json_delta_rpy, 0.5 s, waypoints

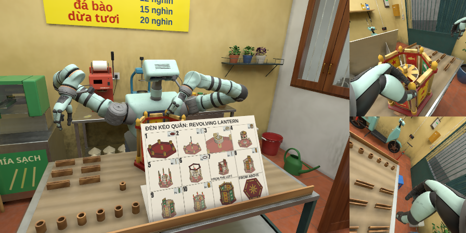R 355 -458 203, -1 0 -100, 81 -58 -1, 20, tips 12 17 104, 13 62 105, 6 36 62. L 344 -30 212, -34 -49 -80, -90 42 13, 4, tips 13 -28 104, 13 -52 105, 6 -38 53. Base. Camera 1194 -363 510, -87 38 -33, 39 92 3

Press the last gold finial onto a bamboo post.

{"right": {"position": {"x": 0.1, "y": 0.0, "z": -0.1}, "rotation": {"roll": -0.1, "pitch": 0.0, "yaw": 0.0}, "thumb": {"thumb_x": 0.2, "thumb_y": 0.5, "thumb_z": 0.0}, "index": {"index_x": 0.0, "index_y": -0.4, "index_z": 0.0}, "middle": {"middle_x": 0.0, "middle_y": 0.1, "middle_z": -0.3}}, "left": {"position": {"x": 0.6, "y": 0.6, "z": -1.8}, "rotation": {"roll": -0.1, "pitch": 0.1, "yaw": 0.0}, "grip": 0.00, "thumb": {"thumb_x": 1.4, "thumb_y": -7.0, "thumb_z": -2.0}, "index": {"index_x": 1.2, "index_y": 8.1, "index_z": -2.4}, "middle": {"middle_x": 0.0, "middle_y": 0.0, "middle_z": -0.1}}, "base": {"forward": 0.2, "left": 0.2, "turn_left": 0.0}}
